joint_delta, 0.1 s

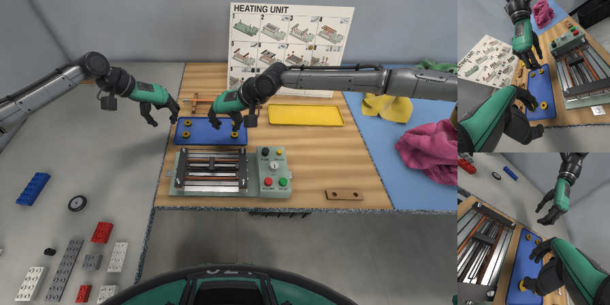R joints 86 30 -106 86 90 -32 -19, 519 7 895, 12 -2 -99, 31 95 1, 36, tips 15 21 125, 23 72 125, 6 72 125, -10 40 66, -21 39 60. L joints 56 49 -60 82 93 -61 -49, 533 195 903, 1 1 -100, -36 93 0, 36, tips 15 -21 124, 24 -72 125, 6 -72 126, -10 -40 66, -21 -39 60. Torso joints 318. Base. Head 0 52. Camera 98 0 1363, 57 0 -82, 0 -100 0

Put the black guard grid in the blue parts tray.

R520516469602418518545501t500500500i500500500m500500500r500500500l500500500 L463577518572547486452501t500500500i500500500m500500500r500500500l500500500 T499 B500500500
